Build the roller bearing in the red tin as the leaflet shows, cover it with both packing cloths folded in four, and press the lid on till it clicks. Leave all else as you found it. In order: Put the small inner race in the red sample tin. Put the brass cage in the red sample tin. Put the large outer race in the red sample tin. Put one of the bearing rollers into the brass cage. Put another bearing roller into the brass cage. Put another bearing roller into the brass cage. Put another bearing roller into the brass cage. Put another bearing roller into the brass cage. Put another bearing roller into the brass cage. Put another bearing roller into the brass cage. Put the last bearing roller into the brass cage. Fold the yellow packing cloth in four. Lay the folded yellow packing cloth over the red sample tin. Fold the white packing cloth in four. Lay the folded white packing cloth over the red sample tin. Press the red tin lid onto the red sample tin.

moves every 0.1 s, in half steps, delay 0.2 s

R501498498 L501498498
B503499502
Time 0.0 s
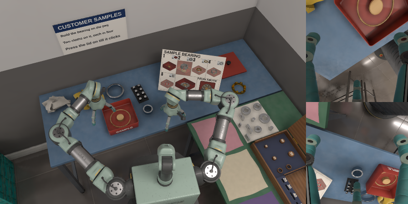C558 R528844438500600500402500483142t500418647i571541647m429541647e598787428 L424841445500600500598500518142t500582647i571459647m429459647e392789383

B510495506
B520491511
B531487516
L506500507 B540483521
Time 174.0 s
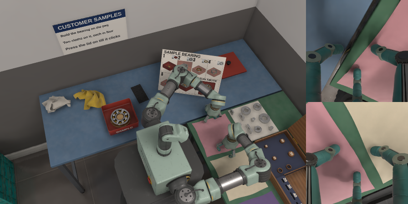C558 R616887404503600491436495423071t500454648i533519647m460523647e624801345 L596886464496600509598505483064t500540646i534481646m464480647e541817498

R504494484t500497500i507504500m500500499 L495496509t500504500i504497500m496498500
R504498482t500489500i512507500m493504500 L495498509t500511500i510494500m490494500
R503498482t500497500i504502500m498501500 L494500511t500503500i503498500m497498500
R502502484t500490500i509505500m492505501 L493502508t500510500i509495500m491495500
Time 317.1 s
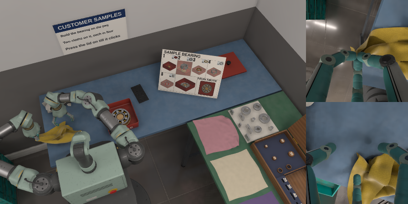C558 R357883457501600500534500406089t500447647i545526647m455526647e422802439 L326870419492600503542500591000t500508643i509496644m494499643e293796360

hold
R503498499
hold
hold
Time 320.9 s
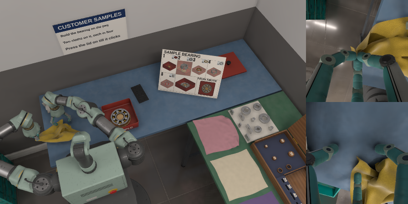C558 R350888460500600499534499406077t500453646i541524647m461524646e412814429 L326869419492600503542500591000t500508643i509496644m494499643e293796360

hold
Rm497498501
hold
hold
R506496496500500500500e499512497
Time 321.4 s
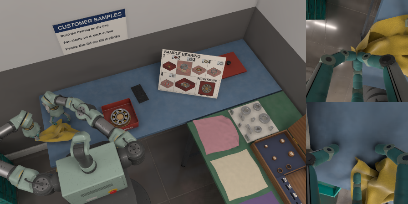C558 R350888461500600499534500406077t500453647i540524647m459523646e412814429 L326869419492600503542500591000t500508643i509496644m494499643e293796360

R506492496e500516500
R506482496501500498500e503512499
R506472496503502499500t500504500i497498500m504499500e499498502
R505464493503504499500i496497500
R502462488502510501500t500505500i496497500m505499500
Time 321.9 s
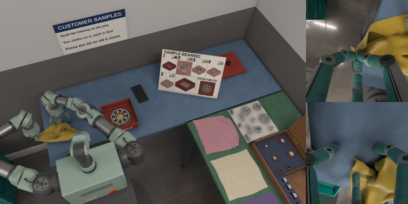C558 R350887461500600499535499406078t500453647i540524647m457522647e413815430 L325870419492600503542500591000t500508643i509496644m494499643e293796360

R502472484500522500500t500504500i496498500m505498500
R502482484500532500500t500505499i494496499m507497499
R500488483500540500500t500503500i497499500m503499500
R499492480500542500500t500504499i496498499m505498499
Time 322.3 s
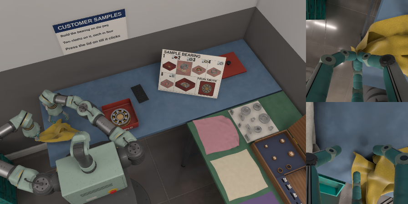C558 R349882459501600500527500404067t500459647i536521647m463520647e414812431 L326869419492600503542500591000t500508643i509496644m494499643e293796360

R499494480502544501500t500511498i488493497m513493497
R499496478502544501500t500504500i496498500m504498500
R499498480502544501500m501499500
R498500482500544500500t500505499i494496499m506496498
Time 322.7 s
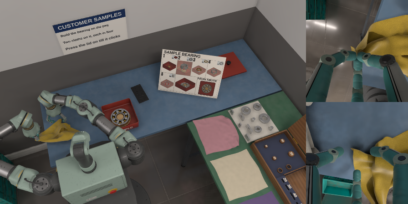C558 R348881457501600500503500400048t500468645i527516645m473516645e414810432 L326870419492600503542500591000t500508643i509496644m494499643e293796360

R498502482500542500500t500501500i498499500m503499500
R498506482500538500500t500509498i489494497m511494497
R500514483500526500500t500501501i499499501m501500501
R501520485t500498502i504502502m496502502
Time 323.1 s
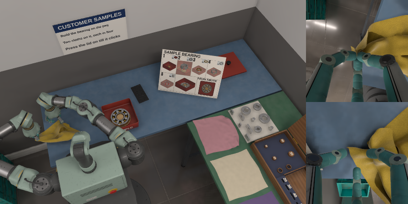C558 R347882455501600501481501402041t500470645i524514645m476514645e413811431 L326869419492600503542500591000t500508643i509496644m494499643e293796360

R503522491
R504516495
R505508498t500499500
hold
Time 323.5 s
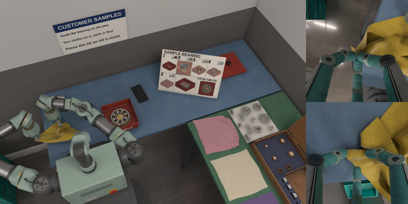C558 R347885452501600500470501405044t500469647i526515647m474515647e413813430 L326869419492600503542500591000t500508643i509496644m494499643e293796360

hold
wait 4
R508496496
hold
hold
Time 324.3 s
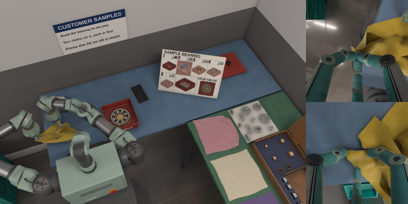C558 R347886452501600500470501405045t500469647i527515647m474515647e413814430 L326869419492600503542500591000t500508643i509496644m494499643e293796360

hold
hold
R502500494
R500506494
R497510490
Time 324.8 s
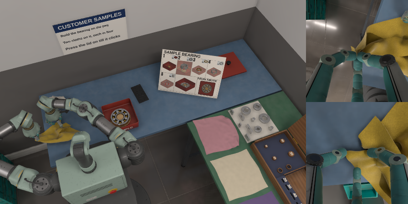C558 R347886452501600500470501405045t500469647i527515647m474515647e413813431 L326869419492600503542500591000t500508643i509496644m494499643e293796360

R495512490
R497512490
R500510494
hold
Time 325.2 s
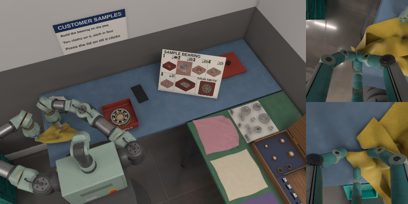C558 R346888452501600500470501405045t500469647i527515647m474515647e411815428 L326869419492600503542500591000t500508643i509496644m494499643e293796360

hold
R503506497i500502501m499502501
Ri500503501
Rm498502501
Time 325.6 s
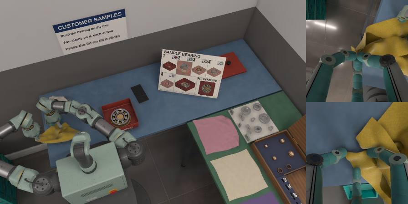C558 R346888451501600500470500405045t500469647i527514646m474514646e411816428 L326869419492600503542500591000t500508643i509496644m494499643e293796360

R504504495i500503501m498503501
Ri500503501
Rm497503501
R504506495i501503502
hold
Ri501504502
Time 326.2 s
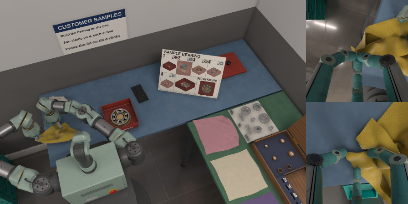C558 R346888451501600500470501405045t500469647i526515646m474515646e411817428 L326869419492600503542500591000t500508643i509496644m494499643e293796360

hold
Ri502504501
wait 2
R504504495t500503499i498500500m502499500
Rt500508497i491495497m508495497
Rt500513495i485491494m515491494
Rt500513496i485491494m515491494
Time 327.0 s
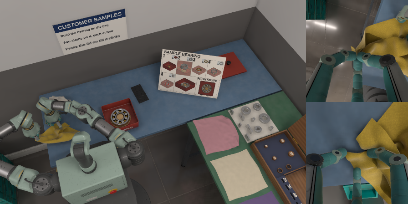C558 R346888451501600500470501405044t500469647i526515646m474515646e411817428 L326869419492600503542500591000t500508643i509496644m494499643e293796360

R505500498t500513496i484491493m516491493
R507500498t500508498i490495497m509495497
Rt500502501i497499501m503499501
R505502498t500499502i501501502m499502503
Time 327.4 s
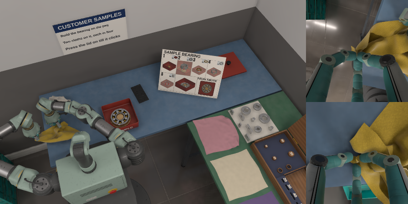C558 R345889451501600500470501405009t500486642i510505640m490505640e411817428 L325870419492600503542500591000t500508643i509496644m494499643e293796360

Rt500498502i503502503m497503503
R506504496t500498502i503502503m496503504
R506504496t500498502i503502503m495503504
Rt500497502i504503503m496503503
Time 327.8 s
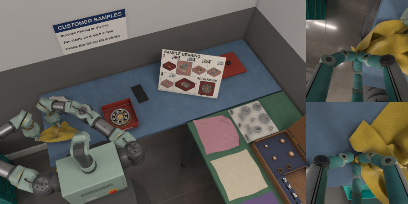C558 R345889451501600501470501405010t500485644i511506642m489506642e411817428 L326869419492600503542500591000t500508643i509496644m494499643e293796360

Rm496503503
Rt500494502i507504503m494504503
R506504496t500492502i509505503m492505503
Rt500492502i509506503m491505503
Rt500492502i510506503m492505503
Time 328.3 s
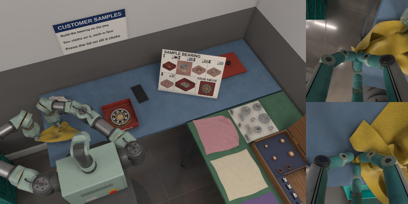C558 R346889451501600501470501405014t500484645i512507643m486507644e411817428 L326869419492600503542500591000t500508643i509496644m494499643e293796360

Rt500493502i509506503m493505503
R506504496t500500501i502501501m499501501
Rt500506499i494497499m506497499
Rt500512496i487492495m513493495
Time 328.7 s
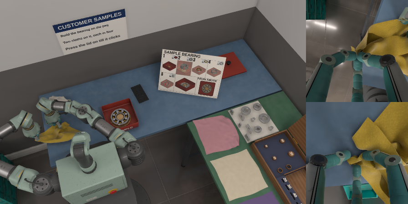C558 R346889451501600501470501405027t500477646i518510645m482510645e411817428 L326869419492600503542500591000t500508643i509496644m494499643e293796360

Rt500515493i483490491m516491491
Rt500511495i487493493m512493493
Rt500507497i491495496m508495496
R505502498t500505499i493496498m507497498
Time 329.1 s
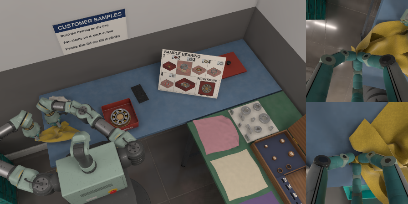C558 R346889451501600501470501405008t500486643i509505642m490505642e411817428 L326870419492600503542500591000t500508643i509496644m494499643e293796360

Rt500504499i495497498m505497498
Rt500503499i496498499m504498499
Rt500502500i498499500m502499500
Rt500505498i494497497m506497497
R505506498t500507497i492495496m509495496
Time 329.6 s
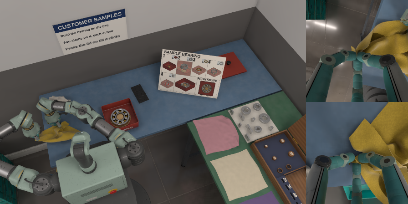C558 R346889451501600501470501405008t500486644i509505643m490506643e411817428 L326869419492600503542500591000t500508643i509496644m494499643e293796360

Rt500512494i485492491m515492491
R506504496t500514493i484491490m516491490
Ri483491490m517491490
hold
Rt500514493
R505506498i483491489m518491489
hold
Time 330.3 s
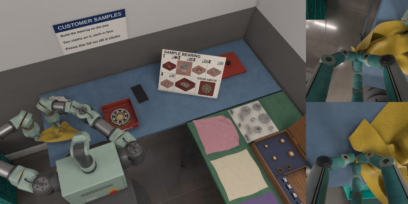C558 R346889451501600501470501405006t500488644i509505643m490505643e411817428 L326869419492600503542500591000t500508643i509496644m494499643e293796360

R505504498
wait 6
R510494497501502503500e511520510 L504492501500502500500
R513484499e520514520 L505486504
R519470501 L507478509502504501500
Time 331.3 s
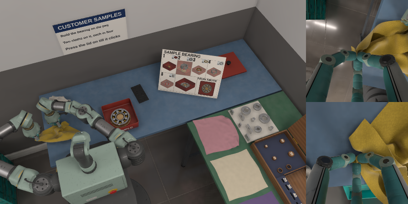C558 R346889451501600501470501405006t500488644i509505643m490505643e412818429 L326869419492600503542500591000t500508643i509496644m494499643e293796360

R522460504502502501500t500513493m518490489 L511474510502506501500
R525448503504502501500i482491488 L513468511502508501500
R526444503504504501500 L513466511502508501500
R530440505t500513493i482490488m519490488 L514464514502508501500
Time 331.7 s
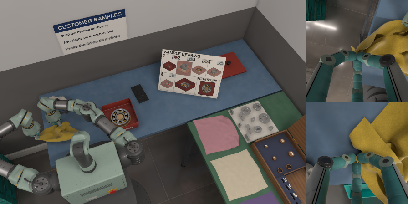C558 R348885452500600501469501405005t500490644i509504643m490505644e417816434 L326866421492600504544500590000t500508643i509496644m494499643e294794361

R531436507502504501500 L513460516502508501500
R531432507504502501500 L515458518501510503500
R533430508504504501500t500513493i481490487 L515456518501510503500
R535428509503504503500 L516454519504512501500
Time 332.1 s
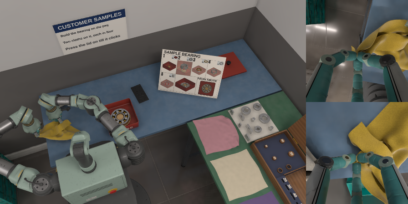C558 R352875453499600503467503406004t500490644i509504644m491505644e423809440 L328861423492600505549499587000t500508643i509496644m494499643e295790363

R538426508503504503500m519489487 L518452520504512501500
R540424508503504503500 L518452521504512501500
R540422508504504501500 L518450521504512501500
R541422509504504501500t500513493 L520448522502512501500
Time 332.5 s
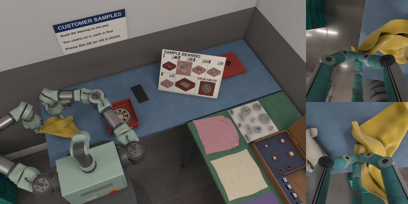C558 R358863455498600506465504407004t500491644i509504644m491505644e430801445 L331854427491599508554498584000t500508643i509496644m494499643e297786365

R541422509504504501500 L520446522502514501500
R541422509506504502500 L519444524503512503500
R543422510506504502500 L517444523504514501500
R541424509506504502500 L517444523504514501500
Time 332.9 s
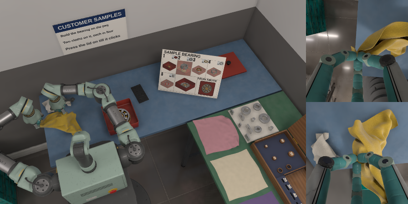C558 R363852456497600508463506407004t500491644i509504644m491505644e436795447 L333846431491599509560498580000t500508643i509496644m494499643e299782367

R541424509504504501500 L517446523504514501500
R541426511503506503500 L520446522504512501500
R541428509 L520446522503512503500
R543434510504506501500 L517444523504512501500
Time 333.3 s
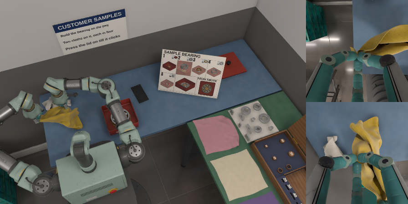C558 R370838459496599511460509409004t500491644i509504644m491505644e444784449 L336837435491599512566496575000t500508643i509496644m494499643e303776369

R541436509504504501500 L517446523502514501500
R540440508506504502500 L518448521502512501500
R537442509504504501500 L518450521501512503500
R535446509504504501500 L518452520503512503500
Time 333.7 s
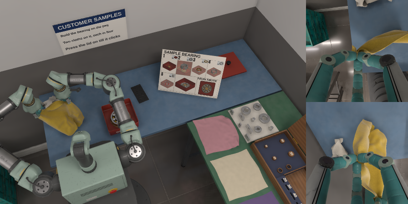C558 R377828461495599513457510410003t500491644i509504644m491505644e451777449 L338828439492599514572496570000t500508643i509496644m494499643e306771372

R535450509504504501500 L516452519504512501500
R533456508503504503500 L515454518504510501500
R532458505504504501500 L513458518502510501500
R530464505504504501500 L513460516502508501500
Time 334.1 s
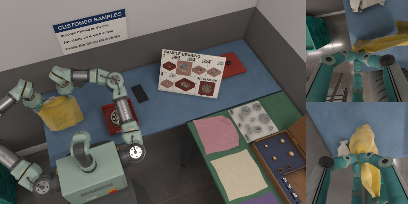C558 R382820462494599516455511411003t500491644i509504644m491505644e455773449 L340821443492598516576496565000t500508643i509496644m494499643e309768373

R528468504504502501500 L513464516502508501500
R526474505 L512466513502508501500
R523478506501502503500 L511470510502508501500
R519484505502502501500 L510474508502506501500
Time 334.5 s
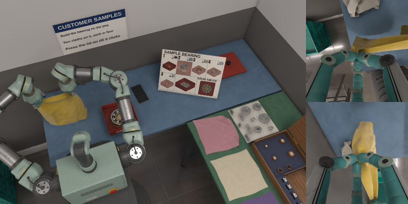C558 R387813464493598518453513412003t500491644i509504644m491505644e460768448 L342814446492598518580495560000t500508643i509496644m494499643e312764375

R518488503 L508478507502504501500i481510487
R513492500502502501500
L504490501
hold
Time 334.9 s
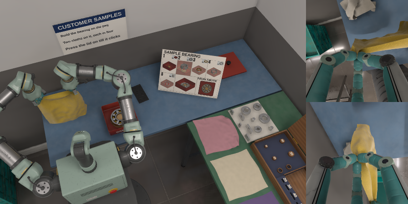C558 R389811465493598519453513413004t500491644i509504644m491506644e463767448 L344810448493598519582495558000t500508643i509496644m494499643e314762376

hold
hold
hold
hold
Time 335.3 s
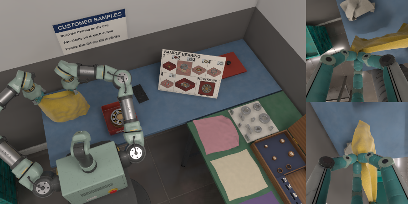C558 R390811465492598519452513413004t500491644i509504644m491506644e463767449 L344809448493598519582495557000t500508643i509496644m494499643e314762376

hold
hold
hold
hold
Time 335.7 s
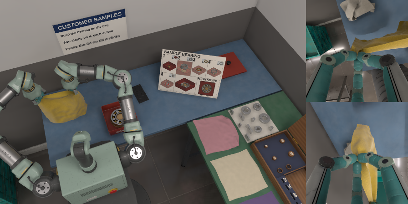C558 R390811465492598519452513413004t500491644i509504644m491506644e463767449 L344809448493598519582495557000t500508643i509496644m494499643e314762376

hold
hold
hold
hold
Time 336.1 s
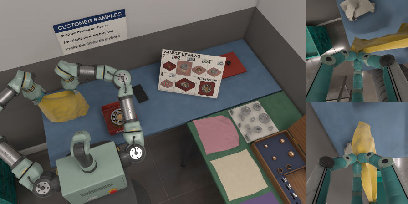C558 R390811465492598519452513413004t500491644i509504644m491506644e463767449 L344809448493598519582495557000t500508643i509496644m494499643e314762376

hold
hold
hold
hold
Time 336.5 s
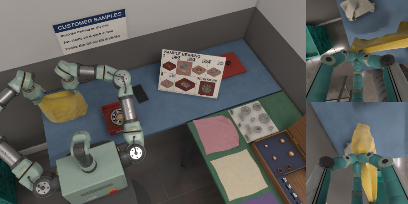C558 R390811465492598519452513413004t500491644i509504644m491506644e463767449 L344809448493598519582495557000t500508643i509496644m494499643e314762376

hold
hold
hold
hold
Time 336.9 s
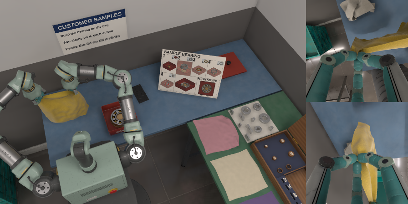C558 R390811465492598519452513413004t500491644i509504644m491506644e463767449 L344809448493598519582495557000t500508643i509496644m494499643e314762376

hold
hold
hold
hold
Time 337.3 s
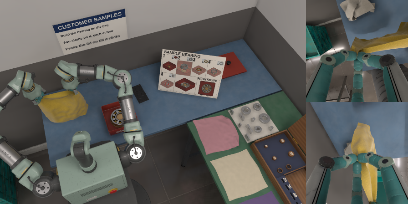C558 R390811465492598519452513413004t500491644i509504644m491506644e463767449 L344809448493598519582495557000t500508643i509496644m494499643e314762376

hold
hold
hold
hold
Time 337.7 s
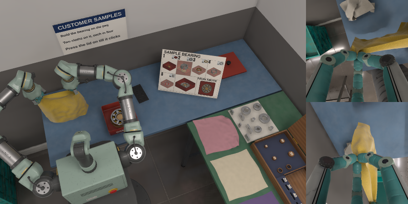C558 R390811465492598519452513413004t500491644i509504644m491506644e463767449 L344809448493598519582495557000t500508643i509496644m494499643e314762376

R503508499 L501504498
R500518500 L501508498
R500530500498500499500 L501516498497500501500
R498536499e491534512 L501518498
R498542499496500499500 L501522496496500500500
R499546497 L503522497496500499500
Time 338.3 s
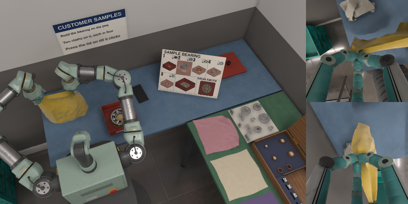C558 R389814465493598519452513413004t500491644i509504644m491506644e463770450 L344811448493598519582495557000t500508643i509496644m494499643e314763377

R499546497496500499500 L503524497496500499500
R501548498496500499500 L503526497496500499500
R503546497496500499500 L504530495496500499500
R505546493494500498500 L505530491496500499500
